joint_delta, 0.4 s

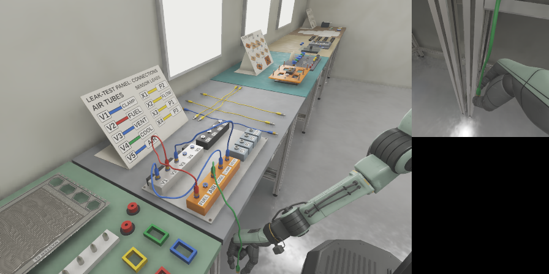R joints -44 19 35 -39 -15 90, 508 411 609, -1 46 -89, 100 -4 -3, 10, tips 20 35 149, 21 76 150, 8 53 89, -13 48 80. Torso joints 692. Base. Camera 374 808 1410, 45 -70 -55, -85 -53 -2

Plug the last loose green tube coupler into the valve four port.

R500500500500500500490t500506500i501491500m500500500r500500500 B500500500
